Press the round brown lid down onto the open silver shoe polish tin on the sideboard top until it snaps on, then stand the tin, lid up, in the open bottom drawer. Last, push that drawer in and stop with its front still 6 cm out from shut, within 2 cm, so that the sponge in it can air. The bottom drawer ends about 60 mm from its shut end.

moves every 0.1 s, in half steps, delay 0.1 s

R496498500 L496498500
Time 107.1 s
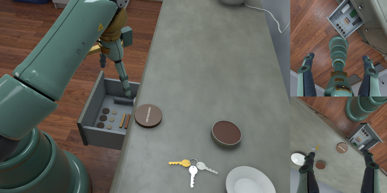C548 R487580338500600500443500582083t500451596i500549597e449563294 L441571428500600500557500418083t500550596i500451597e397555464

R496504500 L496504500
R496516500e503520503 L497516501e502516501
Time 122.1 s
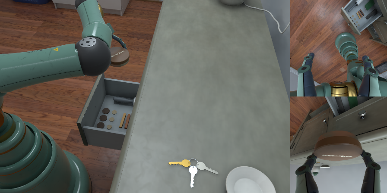C548 R476621411548581467556500583074t500457597i500542597e469582365 L403579448500600500557500418083t500550596i500451597e353562476

R461554528500526500500e477502558 L499498497
R477570515502532501500e480506546
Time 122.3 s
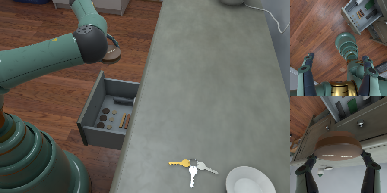C548 R470626415545582464563500578074t500457597i500542597e467582372 L403579448500600500557500418083t500550596i500451597e353562476

R490584505502534501500e482516540
R498592499500534500500e482522536
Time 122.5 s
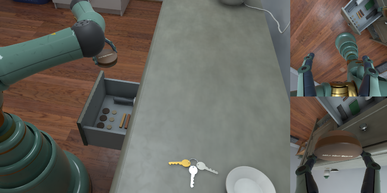C548 R468634417540582458573500569074t500457597i500542597e465583376 L403579448500600500557500418083t500550596i500451597e353562476

R501596498500534500500e483540532
R501596498502534501500e484558524
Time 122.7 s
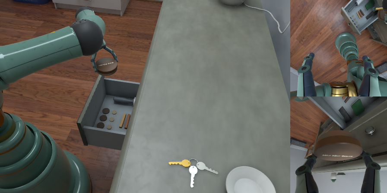C548 R468645417534581453581500559074t500457597i500542597e463587380 L403579448500600500557500418083t500550596i500451597e353561476

R499594497502534501500e482570523
R496588499500534500500e476568523
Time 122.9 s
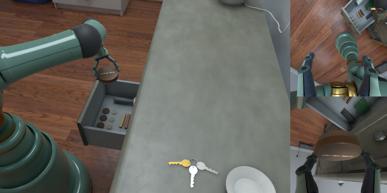C548 R468656417528582449588500548074t500457597i500542597e462595382 L403579448500600500557500418083t500550596i500451597e353561476

R496572499500526500500
R499552497500518500500
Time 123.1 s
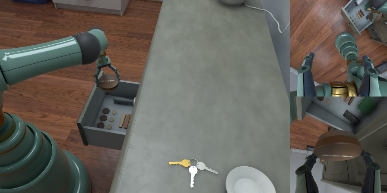C548 R468665417521582446593500536074t500457597i500542597e459601384 L403579448500600500557500418083t500550596i500451597e353562476

R500526496502510501500
R499506497
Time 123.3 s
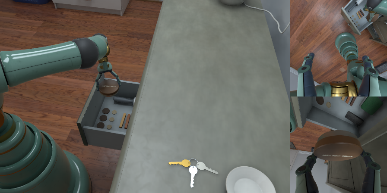C548 R468670417518582445595500531074t500457597i500542597e458604385 L403579448500600500557500418083t500550596i500451597e353562476

hold
hold
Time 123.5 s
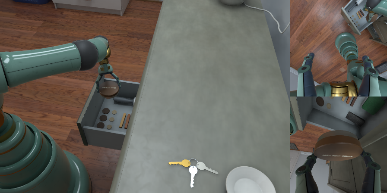C548 R468670417517582445595500531074t500457597i500542597e458604385 L403579448500600500557500418083t500550596i500451597e353562476

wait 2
R501498496
R504498495
hold
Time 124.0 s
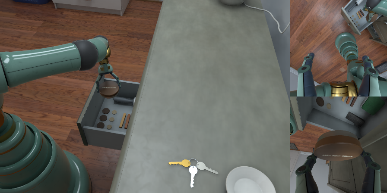C548 R468670417518582445595500531074t500457597i500542597e458604384 L403579448500600500557500418083t500550596i500451597e353562476

hold
hold
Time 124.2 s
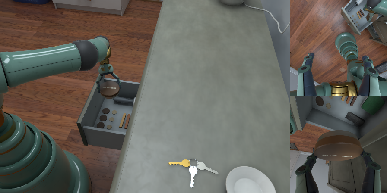C548 R468670416518582445595500531074t500457597i500542597e458604384 L403579448500600500557500418083t500550596i500451597e353562476

R499500497 L500500496
R501508496e500526496 L500508496e514522508
R501522496e503552488 L500522496e523546513
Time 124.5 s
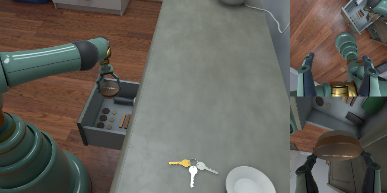C548 R468671416518582446595500531074t500457597i500542597e458606384 L403580447500600500557500418083t500550596i500451597e354563477

R501536496e504566489 L501536498e523558513
R499546497e501572492 L501546498e515558510
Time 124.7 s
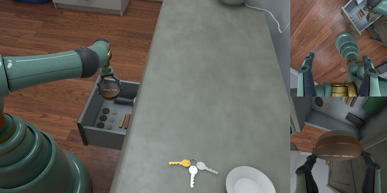C548 R469676416517582445595500531074t500457597i500542597e459613382 L403584448500600500557500418083t500550596i500451597e356570478

R499548497e500572496 L499548497e510552508
R500542496e501564496 L498542495e507544505
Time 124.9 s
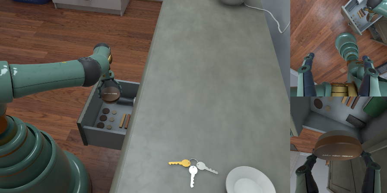C548 R469681416517582445595500531074t500457597i500542597e459621381 L403589448500600500557500418083t500550596i500451597e357575479

R499536497e503554497 L500536496e507540505
R499536497500500500500e503552499 L499536497e507538505
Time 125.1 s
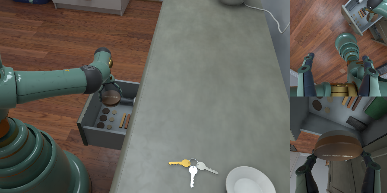C548 R469686416517582445595500531074t500457597i500542597e459627380 L403594448500600500557500418083t500550596i500451597e358580479

R499534497e503552499 L499534497e505538504
R499534497e503554499 L500534496e507538503
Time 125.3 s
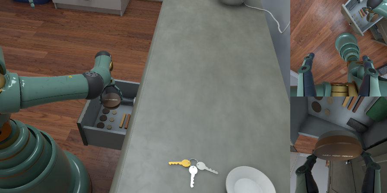C548 R469690416517582445595500531074t500457597i500542597e460633380 L403598448500600500557500418083t500550596i500451597e358584480

R499536497e503554499 L500536496e507540505
R499536497e503554499 L499536497e507540505
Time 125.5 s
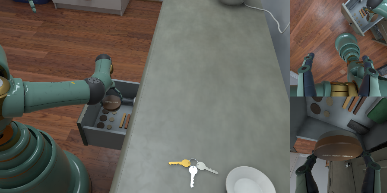C548 R469694416517582445595500531074t500457597i500542597e460639379 L403602448500600500557500418083t500550596i500451597e358588480

R499536497e501556498 L499536497e507540505
R499534497e501556498 L499536497e507538505
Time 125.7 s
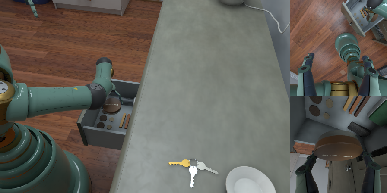C548 R469698416517582445595500530074t500457597i500542597e461645379 L403606448500600500557500418083t500550596i500451597e359593481

R499534497e501558498 L500536496e505538504
R501532498e503556499 L498534495e507538505
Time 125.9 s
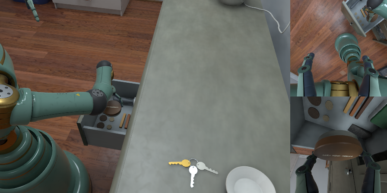C548 R468702416517582445595500531074t500457597i500542597e461651378 L403610448500600500557500418083t500550596i500451597e359597481

R501522498e509544499 L497524497e509534504
R499510497501500498500e508522501 L497510497
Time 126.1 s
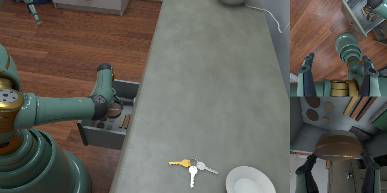C548 R469705416517582445595500531074t500457597i500542597e462656378 L403613447500600500557500418083t500550596i500451597e360600481

R499500497
hold
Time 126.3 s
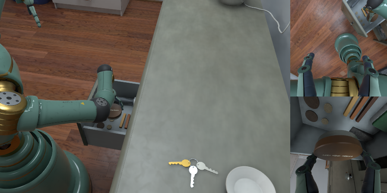C548 R469705416518582445595499531074t500457597i500542597e462657377 L403613447500600500557500418083t500550596i500451597e360601481

hold
hold
R504516491
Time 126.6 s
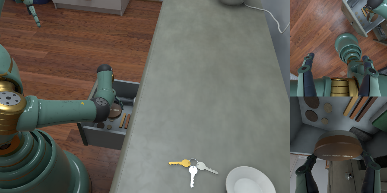C548 R469705416518582445595499531074t500457597i500542597e462657377 L403614447500600500557500418083t500550596i500451597e360601481

R511536483e501498496
R518560471e504498495
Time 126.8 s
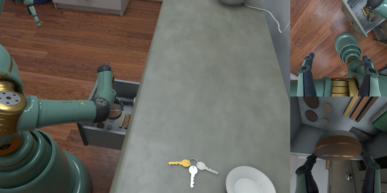C548 R469708415518582445595500531074t500457597i500542597e462657377 L403614447500600500557500418083t500550596i500451597e360601481

R524578460e497512490
R524584460e488526491
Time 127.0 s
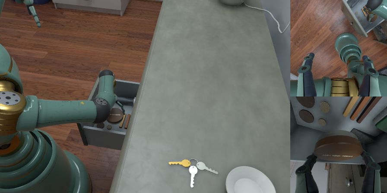C548 R472715412518582445595499530074t500457597i500542597e462658375 L403614447500600500557500418083t500550596i500451597e360601481

R520580465
R511566477
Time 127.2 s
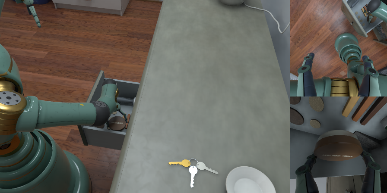C548 R474725408518582445595500530074t500457597i500542597e461661375 L403614447500600500557500418083t500550596i500451597e360601481

R503550486501500498500
R498536493
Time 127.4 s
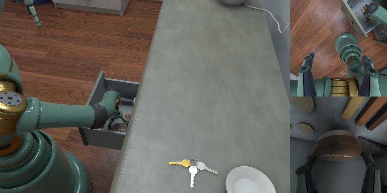C548 R475732406518582445595499530074t500457597i500542597e458664376 L403614447500600500557500418083t500550596i500451597e360601481

R499526497t500518502i500474500
R499514497t500506501i500491501
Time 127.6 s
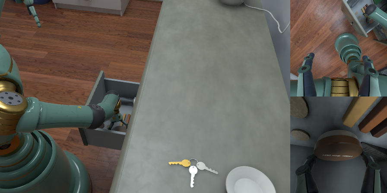C548 R475735405518582445595499530074t500457597i500542597e456665377 L403614447500600500557500418083t500550596i500451597e360601481

Rt500499500i500501500
R499502497t500497500i500503500
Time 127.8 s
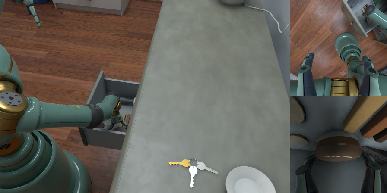C548 R475736405519582445595499530076t500456596i500543597e456666377 L403614447500600500557500418083t500550596i500451597e360601481

Rt500496500i500504501
Rt500495500i500504501
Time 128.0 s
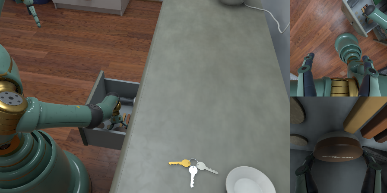C548 R475737405518582445595499530080t500454596i500545597e455666378 L403614447500600500557500418083t500550596i500451597e360601481

Rt500497500i500503500
hold
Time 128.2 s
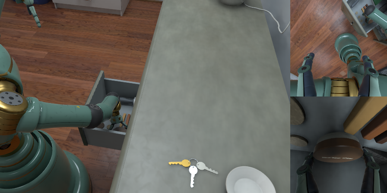C548 R475737405519582445595499530083t500450596i500549597e455666377 L403614447500600500557500418083t500550596i500451597e360601481

hold
hold
R496480505
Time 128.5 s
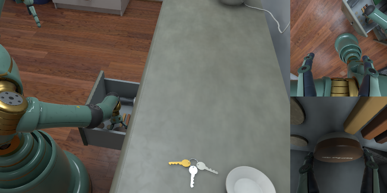C548 R475737405519582445595499530083t500450596i500549597e456666377 L403614447500600500557500418083t500550596i500451597e360601481

R493462512t500503500i500498500
R492444520500498500500t500505502i500493502
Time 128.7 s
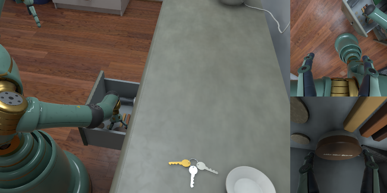C548 R475733407519582446595499530083t500451596i500548597e457664377 L403614447500600500557500418083t500550596i500451597e360601481

R487430527498494499500t500503500i500496500
R484418535498490499500t500504499i500497499
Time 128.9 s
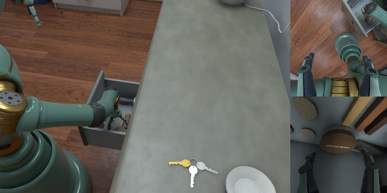C548 R473726410520581445595499533079t500454597i500544598e459661377 L403614447500600500557500418083t500550596i500451597e360601481

R482408536498486499500t500508499i500493499
R476402529497478497500t500510499i500491499e523446518
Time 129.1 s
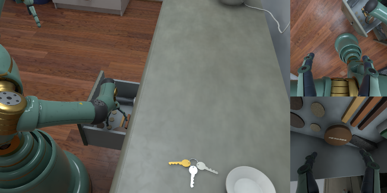C548 R472716414523581446593499537073t500457597i500542597e461658378 L403614447500600500557500418083t500550596i500451597e360601481

R471400519495472496500t500510500i500490499e529428520
R465402512493468495500t500508500i500490500e524418522
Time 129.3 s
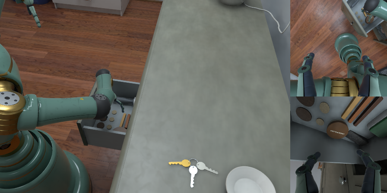C548 R469705417530580448588498547060t500464596i500535597e465650380 L403614447500600500557500418083t500550596i500451597e360601481

R457410511493466495500t500506500i500488500e514414529
R440430511495466496500t500505500i500488500e497424540
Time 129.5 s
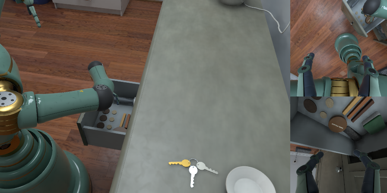C548 R464695418538578450581497558049t500469596i500529597e467640383 L403614447500600500557500418083t500550596i500451597e360601481

R421454514495466496500t500505500i500488500e477436553
R407476519493468495500t500506500i500488500e457448567
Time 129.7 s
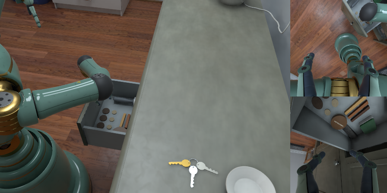C548 R456690420546576454573497569039t500471596i500522597e465633388 L403614447500600500557500418083t500550596i500451597e360601481

R399492523493468495500t500501500i500495500e435462578
R400504519495468496500t500504500i500494500e433486566
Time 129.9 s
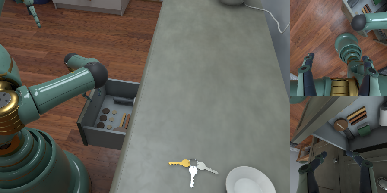C548 R445689423553574458564498577031t500474596i500516597e458629397 L403614447500600500557500418083t500550596i500451597e360601481

R412518515495468496500t500505500i500494500e437512551
R441546507494472498500
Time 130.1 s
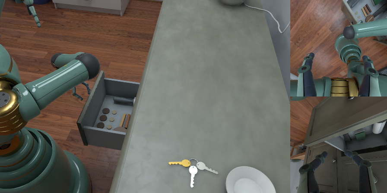C548 R436691425559572464554499584026t500476596i500514597e451629403 L403614447500600500557500418083t500550596i500451597e360601481

R471570502496478499500t500505500i500494500
R499568497498486499500t500505500i500494500
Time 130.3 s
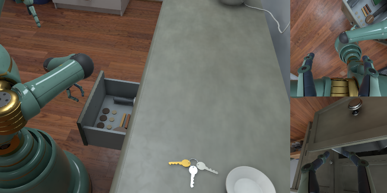C548 R432698426562571467546500589020t500479596i500511597e447635405 L403614447500600500557500418083t500550596i500451597e360601481

R519548495500490500500t500505500i500494500
R536524490t500505500i500494500
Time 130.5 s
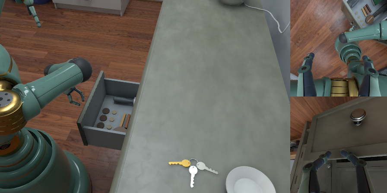C548 R434704425564571470543500590013t500483597i500507597e446638404 L403614447500600500557500418083t500550596i500451597e360601481

R546508488t500505500i500494500
R558502488t500505500i500497500
